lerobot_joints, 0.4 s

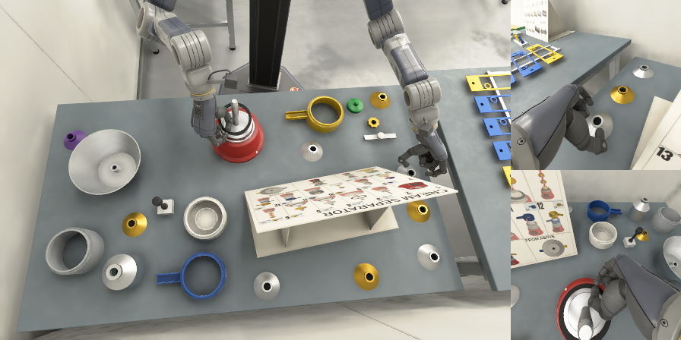R joints 13 56 -48 79 37 -89 65, 579 -22 126, -18 45 -88, 92 -25 -31, 0, tips 18 36 106, 19 53 108, 6 45 62, -10 43 55, -22 42 51. L joints 68 42 -55 76 10 -62 74, 559 536 40, 45 -12 -89, -26 -97 0, 32, tips 15 -14 108, 16 -79 109, 6 -44 74, -10 -40 66, -21 -39 60. Torso joints 535. Base. Camera 900 96 791, -33 -4 -94, -17 98 2
{"right_j1.pos": 13.4, "right_j2.pos": 55.8, "right_j3.pos": -47.7, "right_j4.pos": 78.6, "right_j5.pos": 36.6, "right_j6.pos": -89.0, "right_j7.pos": 64.9, "right_grip.pos": 0, "right_thumb_x.pos": 17.9, "right_thumb_y.pos": 35.7, "right_thumb_z.pos": 106.3, "right_index_x.pos": 18.9, "right_index_y.pos": 53.0, "right_index_z.pos": 107.8, "right_middle_x.pos": 6.3, "right_middle_y.pos": 45.1, "right_middle_z.pos": 62.3, "right_ring_x.pos": -9.8, "right_ring_y.pos": 43.4, "right_ring_z.pos": 55.4, "right_little_x.pos": -22.0, "right_little_y.pos": 42.2, "right_little_z.pos": 50.6, "left_j1.pos": 68.0, "left_j2.pos": 41.7, "left_j3.pos": -54.8, "left_j4.pos": 76.1, "left_j5.pos": 10.4, "left_j6.pos": -61.7, "left_j7.pos": 73.9, "left_grip.pos": 34, "left_thumb_x.pos": 15.4, "left_thumb_y.pos": -14.2, "left_thumb_z.pos": 108.0, "left_index_x.pos": 15.8, "left_index_y.pos": -79.0, "left_index_z.pos": 108.8, "left_middle_x.pos": 6.3, "left_middle_y.pos": -43.8, "left_middle_z.pos": 74.5, "left_ring_x.pos": -9.8, "left_ring_y.pos": -40.2, "left_ring_z.pos": 65.8, "left_little_x.pos": -21.4, "left_little_y.pos": -39.1, "left_little_z.pos": 59.6, "t1.pos": 534.9, "forward.pos": 0.0, "left.pos": 0.0, "turn_left.pos": 0.0}

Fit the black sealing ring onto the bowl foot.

{"right_j1.pos": 13.8, "right_j2.pos": 54.3, "right_j3.pos": -48.4, "right_j4.pos": 78.6, "right_j5.pos": 35.6, "right_j6.pos": -87.6, "right_j7.pos": 64.8, "right_grip.pos": 1, "right_thumb_x.pos": 19.2, "right_thumb_y.pos": 42.5, "right_thumb_z.pos": 102.8, "right_index_x.pos": 20.0, "right_index_y.pos": 48.1, "right_index_z.pos": 105.0, "right_middle_x.pos": 6.3, "right_middle_y.pos": 44.4, "right_middle_z.pos": 62.9, "right_ring_x.pos": -9.9, "right_ring_y.pos": 43.7, "right_ring_z.pos": 55.3, "right_little_x.pos": -21.6, "right_little_y.pos": 42.2, "right_little_z.pos": 50.6, "left_j1.pos": 68.0, "left_j2.pos": 41.7, "left_j3.pos": -54.8, "left_j4.pos": 76.1, "left_j5.pos": 10.4, "left_j6.pos": -61.7, "left_j7.pos": 73.9, "left_grip.pos": 34, "left_thumb_x.pos": 15.4, "left_thumb_y.pos": -14.0, "left_thumb_z.pos": 108.1, "left_index_x.pos": 15.1, "left_index_y.pos": -78.3, "left_index_z.pos": 108.0, "left_middle_x.pos": 6.4, "left_middle_y.pos": -43.3, "left_middle_z.pos": 73.8, "left_ring_x.pos": -9.9, "left_ring_y.pos": -39.6, "left_ring_z.pos": 65.2, "left_little_x.pos": -20.9, "left_little_y.pos": -39.1, "left_little_z.pos": 60.3, "t1.pos": 535.3, "forward.pos": 0.0, "left.pos": 0.0, "turn_left.pos": 0.0}
